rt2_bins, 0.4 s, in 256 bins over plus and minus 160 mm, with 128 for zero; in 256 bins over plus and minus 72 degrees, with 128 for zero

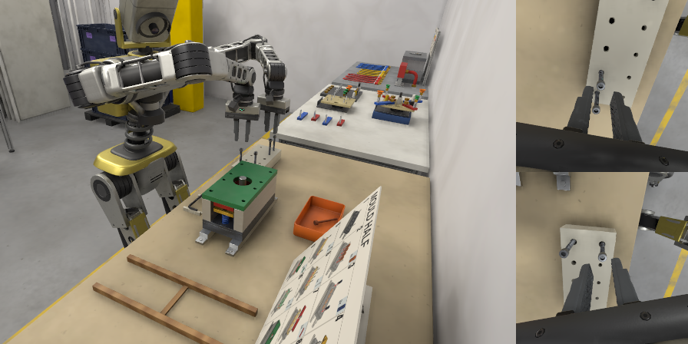R 306 146 996, 1 0 -100, -93 -37 0, 25. L 351 283 994, 0 0 -100, -100 -3 0, 23. Base. Camera 832 -778 1436, -39 79 -47, 88 47 6

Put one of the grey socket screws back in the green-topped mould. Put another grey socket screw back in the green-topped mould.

0 128 128 103 128 129 128 198 129 128 104 128 128 128 201 128 128 128
